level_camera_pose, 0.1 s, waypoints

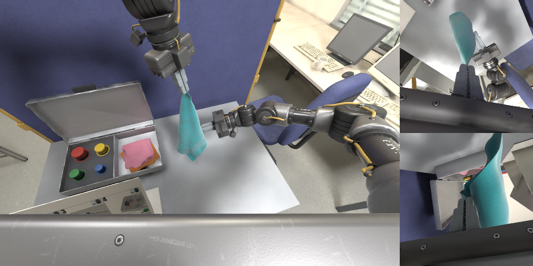R -3 537 376, -94 31 -12, 12 -1 -99, 2. L -47 283 341, 21 98 -3, 62 -11 78, 2. Base. Head 0 56. Camera 673, 0 83 56, 100 0 0
R499634344406531488512499401002 L488571335521598497562489578002 B500500500 E500500

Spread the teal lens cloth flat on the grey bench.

R499634344406531488512500401001 L488571335521598497562489578000 E499500
